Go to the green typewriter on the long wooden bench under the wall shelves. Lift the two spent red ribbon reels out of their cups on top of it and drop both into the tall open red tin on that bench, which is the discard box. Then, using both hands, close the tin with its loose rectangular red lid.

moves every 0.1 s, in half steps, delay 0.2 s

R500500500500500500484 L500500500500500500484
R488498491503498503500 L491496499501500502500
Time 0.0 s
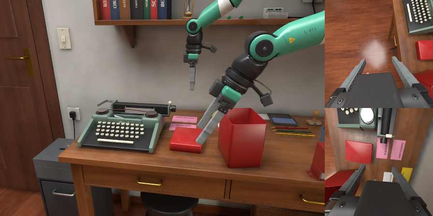C521 R533572502500600500517500598080e574468488 L524571387453588508517500598080e606488372

R472496480507494508500 L479488495501500504500
R451492462511490513500 L462478490505498507500
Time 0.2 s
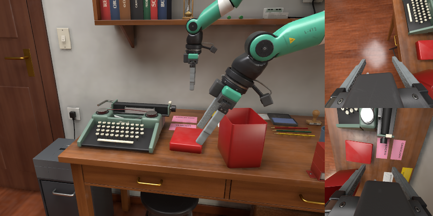C521 R533572502500600500517500599066e574468487 L524571387453588508517500598079e606488372

R434490447515488518500 L450470484505498509500
R425484431517486524500 L442466480506498511500
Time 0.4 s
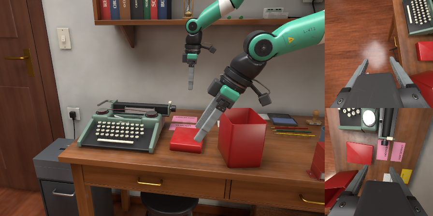C521 R530571500497600503515498599064e575469486 L522570386452587509517500599064e606488373

R425480420516486526500 L441462476507498513500
R431476412512484528500 L442460474505498513500
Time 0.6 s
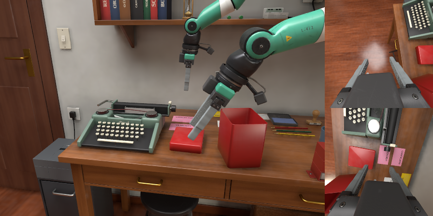C521 R524570495491599507512494599064e575470482 L517567385449585510516498599064e604488373

R435472406510484528500 L443460471505498513500
R441468400508484529500 L443458469505498513500
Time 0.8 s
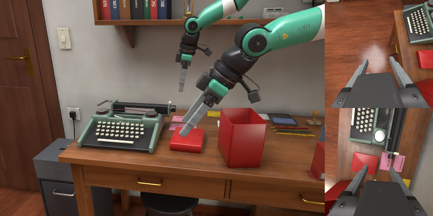C521 R518568488483598512508490599064e576472477 L512564383446583511516497599064e602488373

R448464395506486528500 L446458466505498513500
R455460391504486528500 L447456464502498512500
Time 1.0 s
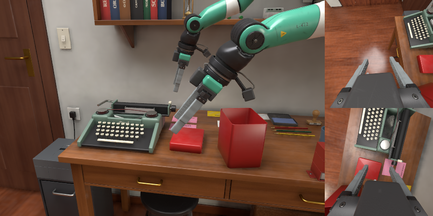C521 R512566479474596514504487599064e578473472 L507560380443581512516496599064e600488373

R463458388502486529500 L450458460502498512500
R471456383500484530500 L451456458502498512500
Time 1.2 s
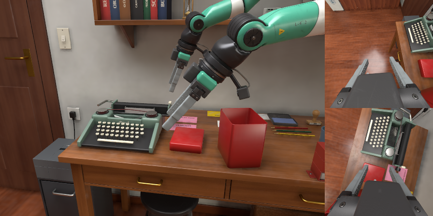C521 R506561467464592514500485599064e582476465 L501555376439578513515495599064e596488372

R481454380497484529500 L455456457502498512500
R489450379495486527500 L457454456500498513500
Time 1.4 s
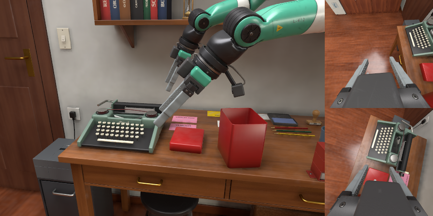C521 R504559460457589513498484599064e584477463 L497553374436576513515495599064e595488371

R497448378493486528500 L459454455500500513500
R508446378492486526500 L460454453500500513500
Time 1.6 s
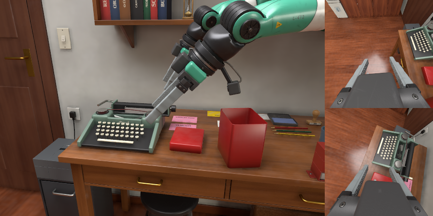C521 R502554449449585510494485599064e587478460 L493549370434574513515495599064e593487370

R516444378490484525500 L464454451500500513500
R526442381488484526500 L467454450500500513500
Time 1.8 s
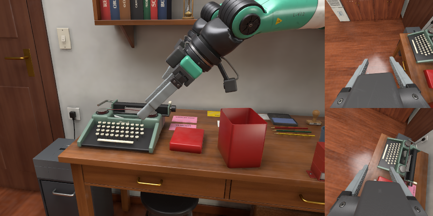C521 R503548435440580505491486599064e592480456 L489543365430570513515496599064e590487369

R533440382485486524500 L469452449498502513500
R540436386485486524500 L471450449498502511500
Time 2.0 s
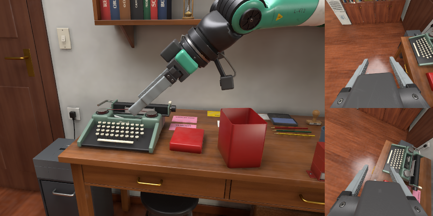C521 R504544427435576501488488599064e594481455 L487540361428568514515496599064e589486368

R545434388483486523500 L471450449498502511500
R549440400484486521500 L476454451498502511500
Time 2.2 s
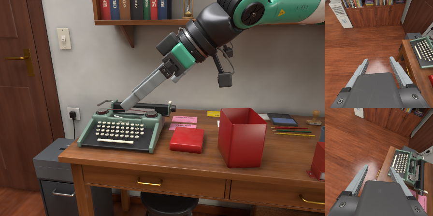C521 R507539417430571495485491598064e598482454 L484536357426565514516497599064e588486367

R547448416484488516500 L481460458498502511500
R533464444489492510500 L487472471
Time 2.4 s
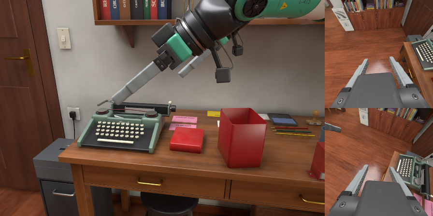C521 R511533407425566489481495598064e602483453 L481532352424563514517498599064e586485365

R517480471 L492484484
hold
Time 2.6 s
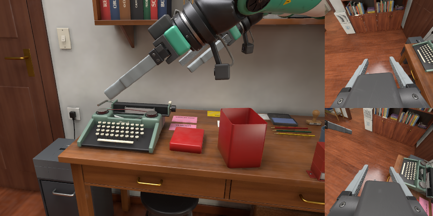C521 R516529400423561484478498598064e605484453 L480528349422561514517500598064e584485363

hold
hold
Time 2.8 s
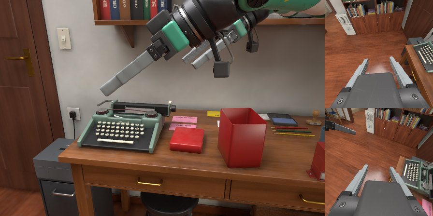C521 R517527397422560482477500597064e607484452 L479527347421560514517500598064e584484362

B500500499
B501501495
B503504486
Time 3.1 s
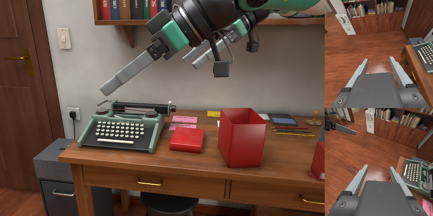C521 R517527397422560482477500597064e607484452 L479527347421560514517500598064e584484362

B505507476
B508509466
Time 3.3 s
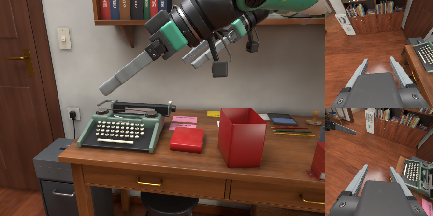C521 R516527398422560482478500598064e607484452 L478527349421560515518500598064e583484362

B510511457
B512514449
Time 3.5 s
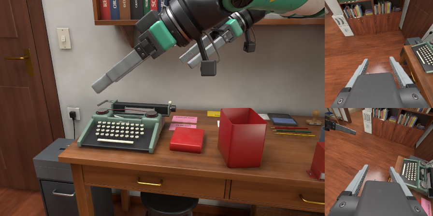C521 R513527402421560487483500599064e606484451 L473527354422560519523500597064e578484362

B513516441
B515517435
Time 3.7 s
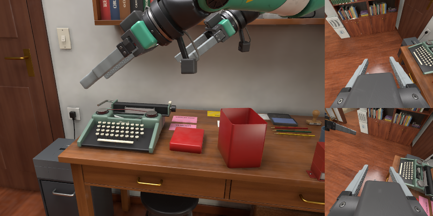C521 R510527406421560491488500599064e606484450 L467527360423560523529500596064e574484363

B516518429
B517520424
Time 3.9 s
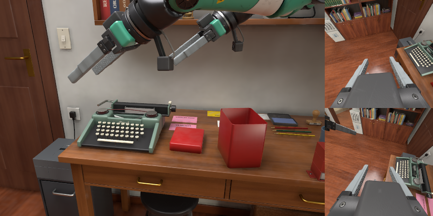C521 R506527412420560498497500600064e605484448 L459527371426560530537500593064e566484364

B518521420
B519521418
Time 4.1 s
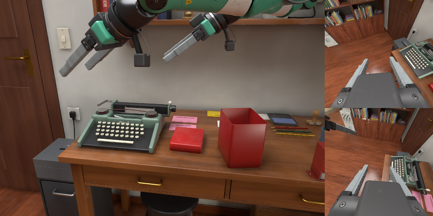C521 R500527423421560509511500599064e603484444 L448527388430560539549500587064e551484367

B520521417
B520522416
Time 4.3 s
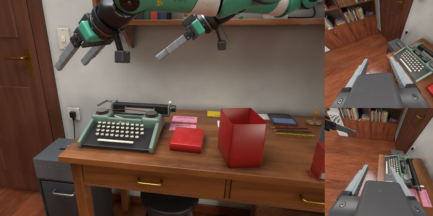C521 R496527433422560518523500597064e602484442 L440527405436560547559500580064e541484372

B519522417
B518521420
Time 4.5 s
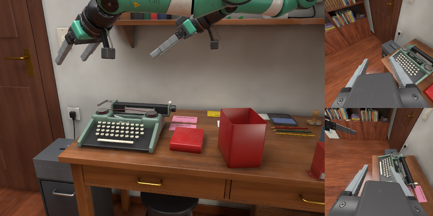C521 R494527441424560525532500595064e601484441 L436527418440560553567500575064e535484374

B518519423
B517518428
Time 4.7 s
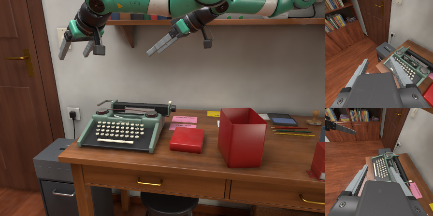C521 R493527451428560534543500590064e598484438 L432527436447560560575500566064e525484381

B515517433
B513516440
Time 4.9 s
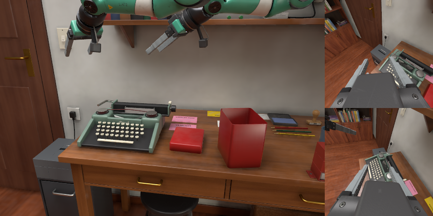C521 R493527462432560542553500585064e596484437 L431527453454560566582500557064e517484388

L502500499 B512514447
B510512455
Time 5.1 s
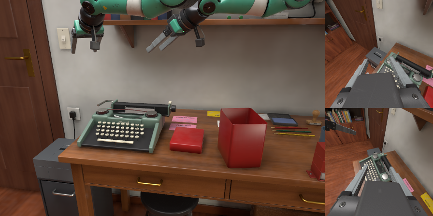C521 R494527470437560549561500579064e594484435 L431527468461560570587500549064e510484395

B508510463
B506508473
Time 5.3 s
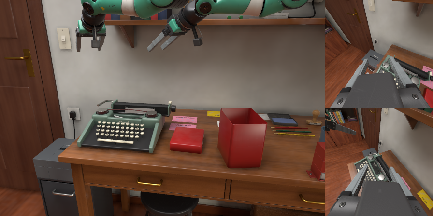C521 R495527477440560553567500575064e592484434 L432527479466560572591500542064e505484400

B504505483
B502502492
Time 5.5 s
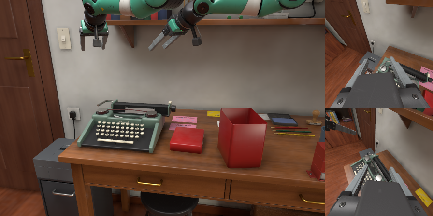C521 R496527481443560556570500571064e590484434 L434527486470560574593500538064e502484405

hold
hold
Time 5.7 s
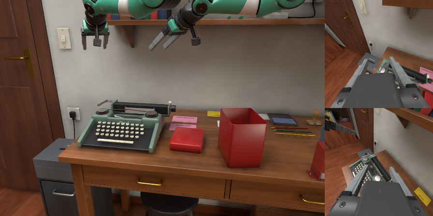C521 R496527483445560558572500570064e589484434 L434527490472560575593500535064e500484407

hold
hold
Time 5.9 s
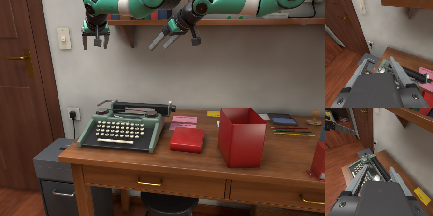C521 R496527483445560558572500570064e589484434 L434527490472560575594500535064e500484408

hold
R500504500 L500504500
R500514500e500514500 L500514500e500514500
R500526500e500526500 L500526500e500526500
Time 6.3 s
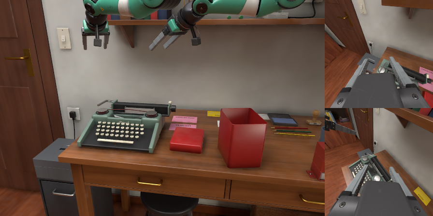C521 R496527483445560558572500570064e589484434 L434527490472560575593500535064e500484407

R500538500e500540500 L500538500e500540500
R500546500e500546500 L500546500e500546500
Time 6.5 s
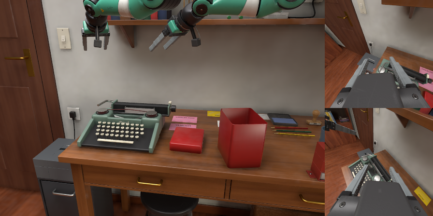C521 R496528483445560558572500570064e589485434 L434528490472560575594500535064e500485407

R500558500e500550500 L500558500e500550500
R500562500e500552500 L500562500e500552500
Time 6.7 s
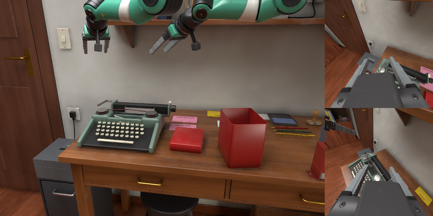C521 R496532483445560558572500570064e589488434 L434532490472560575594500535064e500488407

R500560500e500552500 L500560500e500552500
R500554500e500552500 L500554500e500552500
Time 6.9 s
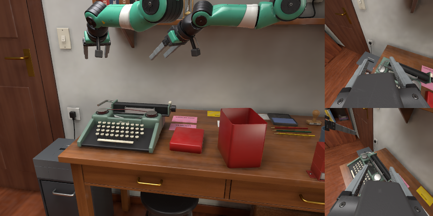C521 R496539483445560558572500570064e589495434 L434539490472560575594500535064e500495408

R500552500e500552500 L500552500e500552500
R500552500e500552500 L500552500e500552500
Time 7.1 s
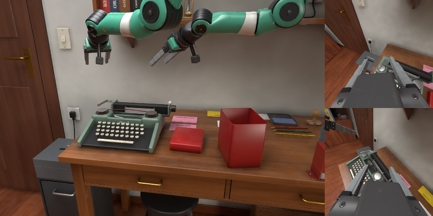C521 R496543483444560558572500570064e589497434 L434543490472560575593500536064e500497408

R500550500e500552500 L500550500e500552500
R500550500e500552500 L500550500e500552500
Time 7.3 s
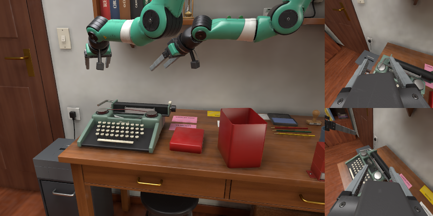C521 R496549483444560558572500570064e589504434 L434548490472560575593500535064e500504408

R500550500e500552500 L500550500e500552500
R500554500e500552500 L500554500e500552500
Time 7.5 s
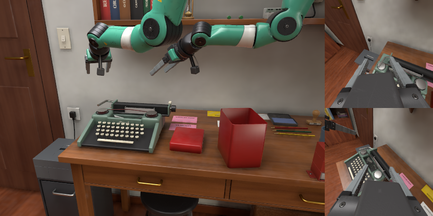C521 R496553483445560558572500570064e589508434 L434553490472560575593500535064e500508408

R500550500e500552500 L500550500e500552500
R500550500e500552500 L500550500e500552500
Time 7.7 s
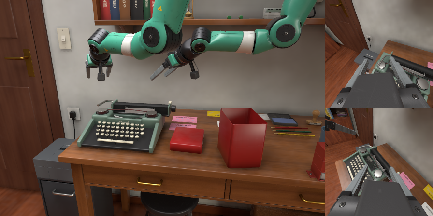C521 R496556483445560558572500570064e589511434 L434556490472560575594500535064e500511408

R500550500e500552500 L500550500e500552500
R500554500e500552500 L500554500e500552500
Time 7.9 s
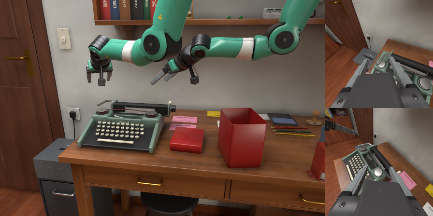C521 R496561483445560558572500570064e589515434 L434561490472560575594500535064e500515408

R500552500e500552500 L500552500e500552500
R500550500e500552500 L500550500e500552500
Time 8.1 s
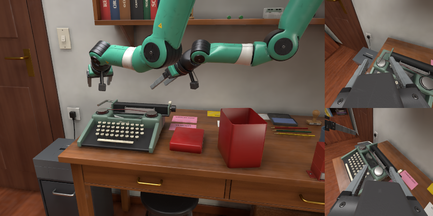C521 R496566483445560558572500570064e589520434 L434566490472560575594500535064e500520408

R500550500e500552500 L500550500e500552500
R500550500e500552500 L500552500e500552500
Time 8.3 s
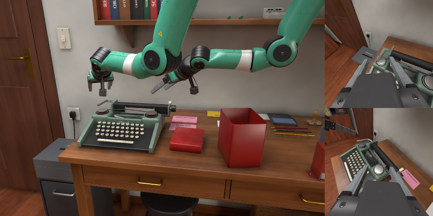C521 R496570483445560558572500570064e589525434 L434570490472560575593500535064e500525408

R500550500e500552500 L500550500e500552500
R500546500e500552500 L500546500e500552500
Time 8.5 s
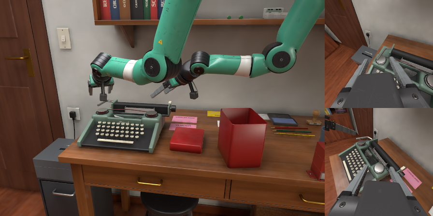C521 R496576483445560558572500570064e589532434 L434576490472560575594500535064e500532408

R500538500e502550499 L500538500e502550499
R500526500e502536499 L500526500e500536500
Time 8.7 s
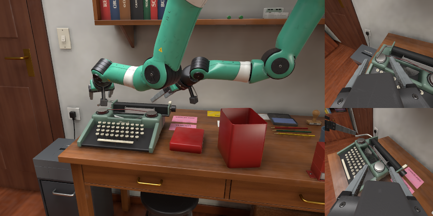C521 R496579483445560558572500570064e589534434 L434579490472560575594500535064e500534408

R500514500e500520500 L500514500e500520500
hold
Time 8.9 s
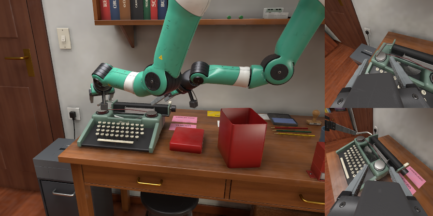C521 R496583483444560558572500570064e589538434 L434583490472560575594500535064e500538407

hold
hold
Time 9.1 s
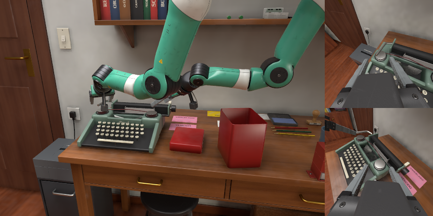C521 R496584483445560558572500570064e589541434 L434584490472560575593500535064e500541407

R494510508 L497508510
R487520517 L495518521
R478534533 L491532541500502500500
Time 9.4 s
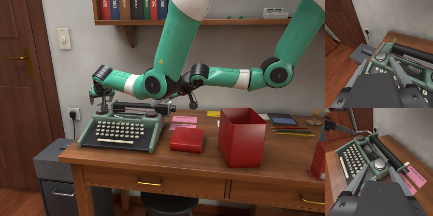C521 R496584483445560558572500570064e589541434 L434584490472560575593500535064e500541407

R472542542 L487544553
R472548542497500499500 L487548553498504501500
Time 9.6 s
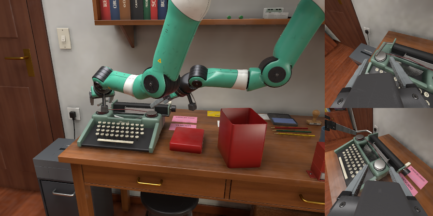C521 R495586485445560558572500570064e588540434 L434586492472560575594500535064e499540408

R474546535 L487546547
R478540527 L490540538
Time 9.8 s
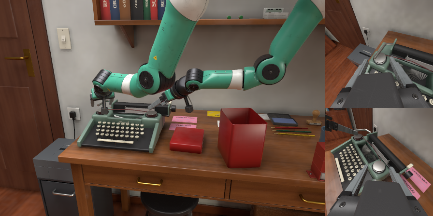C521 R492590489445560558572500569064e585539436 L432590497473560575594500534064e496539412

R480536522500500500500 L491538529
R484528516 L493530522
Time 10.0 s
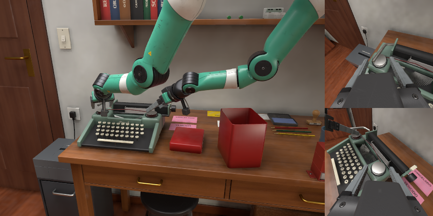C521 R490594492445561557572500569064e580536438 L431594501473560575594500533064e492536416

R489520510 L494522513
R495512504 L496512506
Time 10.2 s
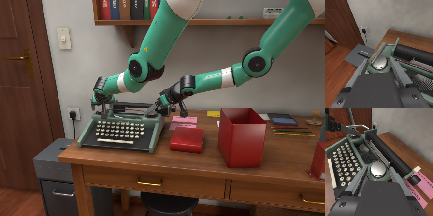C521 R488597494445560557572500569064e574533441 L431597504473560575594500533064e487531422

hold
hold
